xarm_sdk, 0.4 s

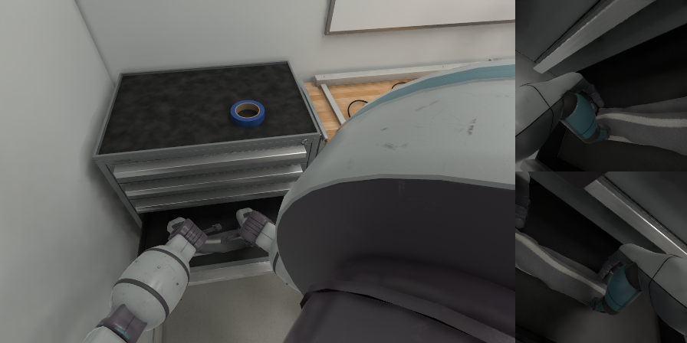R 395 -423 599, -4 4 -100, 73 -68 -6, 47, tips 21 24 153, 30 91 155, 6 92 154. L 556 -259 599, 2 10 -99, -96 26 1, 46, tips 22 -25 153, 30 -91 154, 6 -91 154. Camera 73 -62 1544, 38 -52 -77, -80 -60 0
right.set_servo_cartesian([395.4, -423.0, 598.9, -176.8, -0.3, 47.0])
right.set_gripper_position(336)
right.move_thumb(21.5, 24.0, 152.8)
right.move_index(29.8, 91.3, 154.5)
right.move_middle(5.8, 91.7, 154.3)
left.set_servo_cartesian([556.2, -259.0, 598.6, 179.5, 5.8, -105.3])
left.set_gripper_position(332)
left.move_thumb(21.5, -24.5, 153.2)
left.move_index(29.8, -91.4, 154.4)
left.move_middle(6.0, -91.4, 154.1)

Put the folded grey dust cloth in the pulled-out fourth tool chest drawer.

right.set_servo_cartesian([395.4, -422.3, 608.7, -179.8, -0.3, 47.0])
right.move_thumb(21.4, 24.1, 152.8)
right.move_index(29.8, 92.0, 154.6)
right.move_middle(5.8, 92.6, 154.5)
left.set_servo_cartesian([555.7, -259.6, 608.4, 182.3, 4.8, -105.0])
left.set_gripper_position(329)
left.move_thumb(21.5, -24.7, 153.3)
left.move_index(29.7, -91.1, 154.4)
left.move_middle(6.0, -91.2, 154.0)
